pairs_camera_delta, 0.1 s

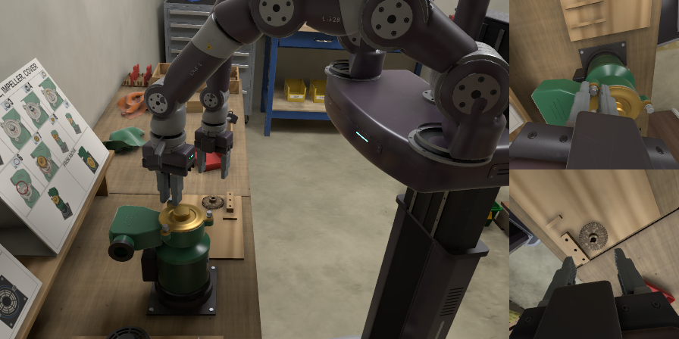R -117 3 1209, -6 86 50, -93 -23 28, 60. L -177 57 902, -6 86 51, 95 20 -23, 17. Base. Camera 732, 6 -86 -50

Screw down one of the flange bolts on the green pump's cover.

R: position x=+0 y=+0 z=+0 | L: position x=-1 y=+0 z=+0 rotation rx=+1.6 ry=-24.3 rz=-14.6 | base forward=+0 left=+0 turn_left=+0.0
